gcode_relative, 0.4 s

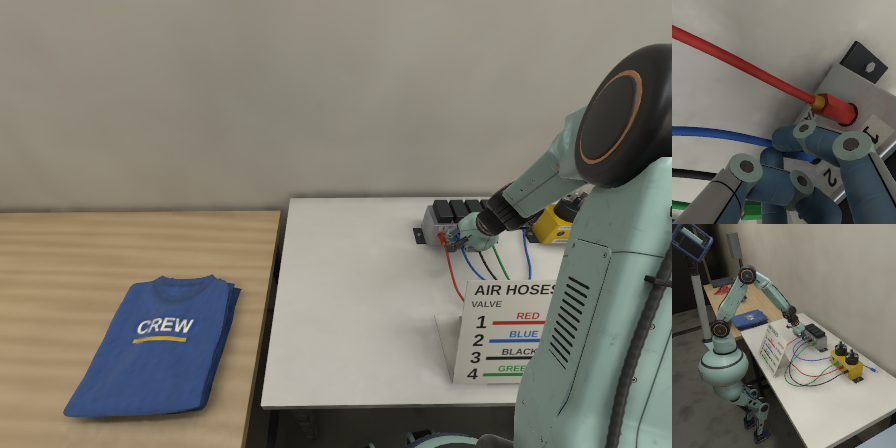R 446 -247 58, 36 -8 -93, 91 -19 37, 16, tips 0 27 98, 8 -6 139, -10 -5 139. Base. Camera 47 193 670, 66 -15 -74, -22 -98 0

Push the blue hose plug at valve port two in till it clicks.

G91 G1 X4.2 Y-2.5 Z1.0 A0.0 B0.0 C0.0 S2.5
M100 (thumb) 0.0 0.1 1.0
M100 (index) 1.6 0.7 0.7
